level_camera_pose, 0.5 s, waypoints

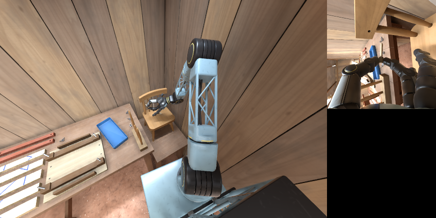R -131 714 693, -91 42 2, 42 90 8, 6, tips 0 -17 175, 30 95 176, 0 13 177, -30 96 176. Camera 1161, 0 73 68, 100 0 0
R467678423409542502542590508006t500500500i500500500m500500500r500500500

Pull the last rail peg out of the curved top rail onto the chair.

R472687422444582496580556520000t500512495m500482492
